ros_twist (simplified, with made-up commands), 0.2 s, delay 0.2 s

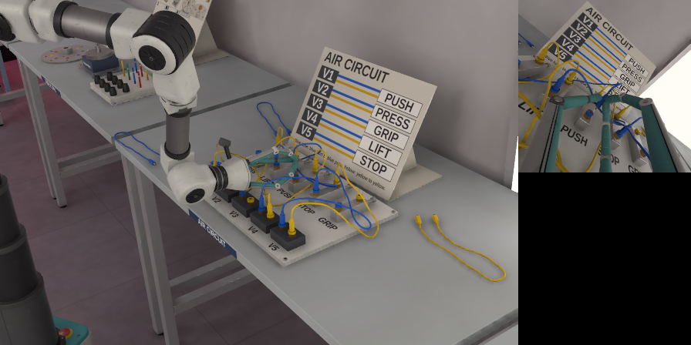R 348 -711 94, 84 -52 -13, -51 -85 15, 4, tips 0 -13 198, 5 4 197, -3 5 197. Base. Camera -1042 -1351 902, 78 41 -48, 43 -90 -7

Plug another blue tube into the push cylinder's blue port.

twist: {linear: {x: 0.000, y: 0.000, z: 0.000}, angular: {x: 0.00, y: 0.00, z: 0.00}}
gripper: {position: 0.012}
thumb: {thumb_x: 0.000, thumb_y: 0.000, thumb_z: 0.000}
index: {index_x: 0.000, index_y: 0.000, index_z: 0.000}
middle: {middle_x: 0.000, middle_y: 0.000, middle_z: 0.000}
cmd_vel: {linear: {x: 0.000, y: 0.000}, angular: {z: 0.00}}
